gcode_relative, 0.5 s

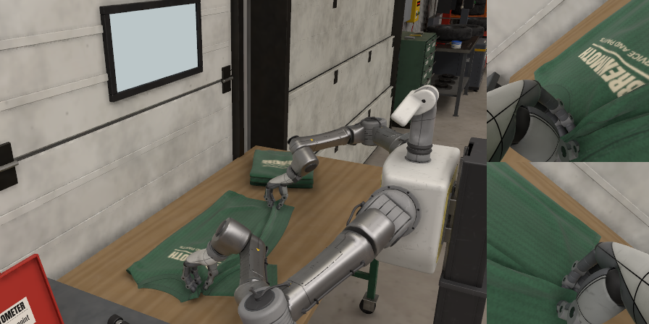R 583 -251 816, 0 0 -100, 100 4 0, 5, tips 17 43 132, 24 63 134, 6 65 134, -11 64 131. L 562 316 815, 0 0 -100, -100 -3 0, 8, tips 17 -40 132, 24 -63 134, 6 -66 134, -11 -65 132. Base. Camera -131 1348 1697, 44 -82 -37, -88 -47 -1

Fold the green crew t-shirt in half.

T1 G91 G1 X1.0 Y-0.2 Z0.0 A0.0 B0.0 C0.0 S0.0
T1 M100 (thumb) 0.9 3.9 -0.9
T1 M100 (index) -0.3 -3.2 -0.7
T1 M100 (middle) 0.0 -2.9 -0.4
T1 M100 (ring) 0.0 -3.1 0.0
T2 G91 G1 X1.1 Y0.4 Z0.9 A0.0 B0.0 C0.0 S0.0
T2 M100 (thumb) 0.0 -2.8 -0.1
T2 M100 (index) -0.8 3.0 -0.5
T2 M100 (middle) 0.0 3.0 -0.5
T2 M100 (ring) 0.0 3.1 -0.9
